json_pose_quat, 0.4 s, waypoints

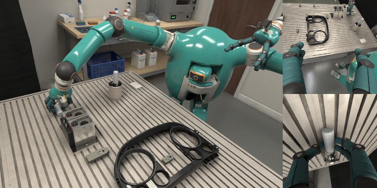R 455 -676 23, -12 -37 -92, 69 -70 20, 22, tips 0 -21 145, 12 18 146, -12 19 146. L 326 76 332, 35 -66 -67, -84 -53 8, 126, tips 0 75 145, 12 -74 147, -12 -74 147. Camera 1058 -239 563, -84 -8 -54, -15 99 8
{"right": {"position": [0.455, -0.676, 0.023], "rotation": [0.156, 0.914, 0.354, -0.125], "gripper": 0.022, "thumb": [0.000, -0.021, 0.145], "index": [0.012, 0.018, 0.146], "middle": [-0.012, 0.019, 0.146]}, "left": {"position": [0.326, 0.076, 0.332], "rotation": [0.227, 0.807, -0.428, 0.339], "gripper": 0.126, "thumb": [0.000, 0.075, 0.145], "index": [0.012, -0.074, 0.147], "middle": [-0.012, -0.074, 0.147]}}

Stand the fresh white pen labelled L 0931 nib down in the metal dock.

{"right": {"position": [0.455, -0.675, 0.028], "gripper": 0.004, "thumb": [0.000, 0.003, 0.135], "index": [0.012, 0.001, 0.140], "middle": [-0.012, 0.002, 0.140]}}
